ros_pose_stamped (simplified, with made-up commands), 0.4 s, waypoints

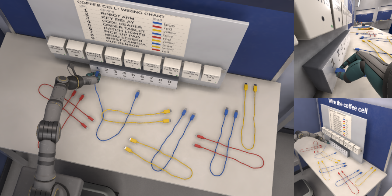R 695 -33 57, 74 -6 -66, -11 -99 -3, 3, tips 12 29 103, 13 50 106, 5 38 53. Base. Camera -34 -450 1755, 36 8 -93, 21 -98 0
pose: {position: {x: 0.6949, y: -0.0334, z: 0.0567}, orientation: {x: 0.910, y: -0.056, z: 0.410, w: 0.010}}
gripper: {position: 0.0026}
thumb: {thumb_x: 0.0116, thumb_y: 0.0286, thumb_z: 0.1035}
index: {index_x: 0.0132, index_y: 0.0496, index_z: 0.1057}
middle: {middle_x: 0.0052, middle_y: 0.0380, middle_z: 0.0530}
base: {forward: 0.0000, left: 0.0000, turn_left: 0.000}

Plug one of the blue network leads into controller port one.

pose: {position: {x: 0.7032, y: -0.0342, z: 0.0548}, orientation: {x: 0.910, y: -0.024, z: 0.413, w: -0.001}}
gripper: {position: 0.0000}
thumb: {thumb_x: 0.0191, thumb_y: 0.0560, thumb_z: 0.0900}
index: {index_x: 0.0197, index_y: 0.0190, index_z: 0.0882}
middle: {middle_x: 0.0052, middle_y: 0.0380, middle_z: 0.0529}
base: {forward: 0.0001, left: 0.0001, turn_left: 0.000}
